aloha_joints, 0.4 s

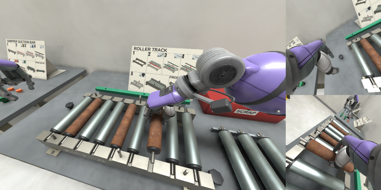R joints 115 51 -70 128 94 -66 -1, 404 -48 927, 0 0 -100, 22 98 0, 20, tips 15 23 124, 17 71 126, 6 45 63, -10 43 55. L joints 133 91 -74 114 86 -80 23, 459 405 1012, 0 0 -100, -100 0 0, 26, tips 15 -18 124, 15 -76 125, 7 -43 74, -10 -40 66. Torso joints 310. Base. Head 0 39. Camera 203 0 1202, 78 0 -63, 0 -100 0
[2.330, 1.594, -1.287, 1.993, 1.501, -1.389, 0.406, 0.27, 0.015, -0.018, 0.124, 0.015, -0.076, 0.125, 0.007, -0.043, 0.074, -0.010, -0.040, 0.066, 2.012, 0.896, -1.228, 2.238, 1.643, -1.156, -0.017, 0.20, 0.015, 0.023, 0.124, 0.017, 0.071, 0.126, 0.006, 0.045, 0.063, -0.010, 0.043, 0.055, 0.310, 0.000, 0.000, 0.000, 0.001, 0.678]

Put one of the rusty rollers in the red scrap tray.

[2.330, 1.594, -1.287, 1.994, 1.501, -1.389, 0.407, 0.27, 0.015, -0.018, 0.124, 0.015, -0.076, 0.125, 0.007, -0.043, 0.074, -0.010, -0.040, 0.066, 2.089, 0.938, -1.144, 2.218, 1.775, -1.241, -0.011, 0.05, 0.020, 0.051, 0.115, 0.019, 0.043, 0.116, 0.006, 0.045, 0.063, -0.010, 0.043, 0.055, 0.310, 0.000, 0.000, 0.000, 0.001, 0.678]
